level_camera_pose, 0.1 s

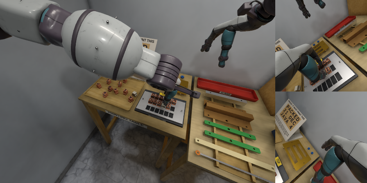R 342 232 458, 0 100 0, -5 0 100, 119, tips 21 -14 152, 30 130 154, 6 130 154. L 148 401 337, 0 100 0, -48 0 -88, 14, tips 21 -34 153, 23 -83 155, 8 -54 93. Base. Head -3 46. Camera 484, 0 72 70, 100 0 0
R586558364500600500495500600119t500500500i500500500m500500500 L537600334500600500452500412014t500500500i500500500m500500500 B500500500 E500500

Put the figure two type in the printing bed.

L534600336500600500439500421014
